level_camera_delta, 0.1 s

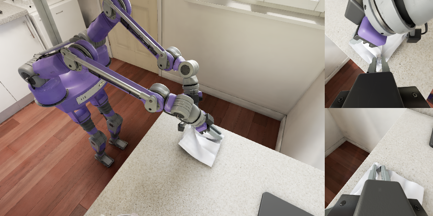R 238 671 436, 70 71 -4, -6 0 -100, 14. L 143 668 498, 15 82 -56, -97 0 -25, 14. Camera 1594, 0 75 66, 100 0 0

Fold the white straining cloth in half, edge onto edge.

R507500511500500500500 L506501511500500500500
